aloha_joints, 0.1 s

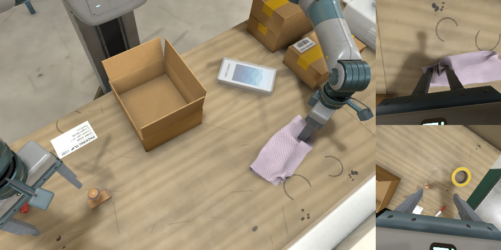R joints 121 53 -115 91 108 -90 14, 621 -400 241, 0 1 -100, 34 -94 -1, 100. L joints 78 33 -79 66 -99 87 46, 751 276 15, 1 -5 -100, 24 -97 5, 44. Torso joints 663. Camera 885 -257 809, -40 27 -88, 57 82 -1
[1.362, 0.569, -1.387, 1.146, -1.723, 1.518, 0.800, 0.35, 2.112, 0.923, -2.011, 1.588, 1.889, -1.563, 0.242, 0.78, 0.663]

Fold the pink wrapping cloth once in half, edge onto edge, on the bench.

[1.361, 0.577, -1.393, 1.147, -1.726, 1.524, 0.796, 0.39, 2.112, 0.922, -2.011, 1.588, 1.889, -1.564, 0.243, 0.78, 0.663]
